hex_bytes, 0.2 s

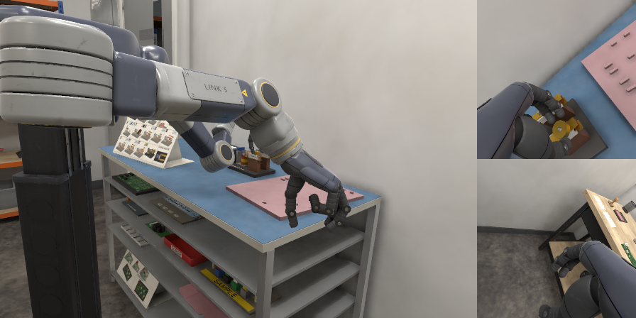R 143 254 553, 0 100 0, 100 -1 -3, 49, tips 15 14 125, 24 79 126, 6 78 125, -10 40 66, -21 40 60. L 92 314 1379, 1 100 1, -83 1 -55, 29, tips 16 -25 124, 24 -70 125, 5 -69 124, -10 -40 59, -21 -40 53. Base. Camera 428, 1 25 97, 100 -4 0

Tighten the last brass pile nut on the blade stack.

8008008008008008007CE8008008008008008008008008008008008008008008008068018017F97FA257A6D8008008008008008008027EC80180880881E800800800800800800
